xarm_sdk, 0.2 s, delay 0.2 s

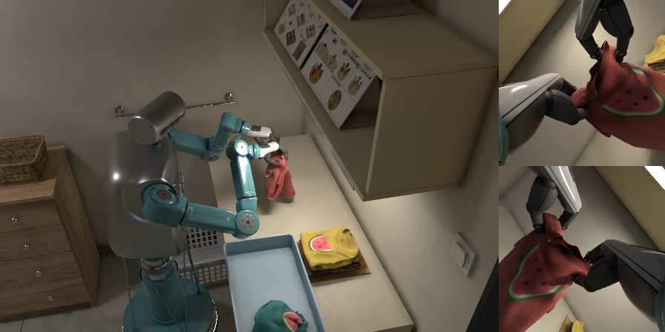R 559 -3 287, 50 0 -87, 81 34 47, 2, tips 16 42 122, 21 58 124, 4 59 124. L 560 121 278, 49 0 -87, -83 31 -47, 1, tips 16 -42 123, 21 -58 125, 4 -58 125. Base. Camera 177 -1434 1378, 14 79 -60, 98 -20 -3
right.set_servo_cartesian([559.1, -2.7, 287.2, 151.6, 9.8, 107.4])
right.set_gripper_position(20)
right.move_thumb(16.2, 41.5, 122.1)
right.move_index(21.3, 58.2, 124.3)
right.move_middle(3.9, 59.4, 123.7)
left.set_servo_cartesian([559.9, 120.6, 278.2, -151.8, 9.1, -105.9])
left.set_gripper_position(10)
left.move_thumb(16.3, -41.8, 122.9)
left.move_index(20.7, -58.0, 125.1)
left.move_middle(3.5, -57.9, 125.1)
base.move(0.0, 0.0, 0.0)

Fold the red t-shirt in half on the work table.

right.set_servo_cartesian([565.2, -2.2, 287.8, 151.5, 9.8, 107.4])
right.set_gripper_position(0)
right.move_thumb(17.2, 51.2, 118.3)
right.move_index(20.7, 50.3, 121.3)
right.move_middle(4.0, 56.8, 122.7)
left.set_servo_cartesian([566.7, 120.4, 278.9, -151.8, 9.1, -105.9])
left.set_gripper_position(0)
left.move_thumb(16.5, -53.4, 118.6)
left.move_index(20.3, -48.0, 121.0)
left.move_middle(4.2, -53.9, 123.4)
base.move(-5.2, 0.0, 0.0)
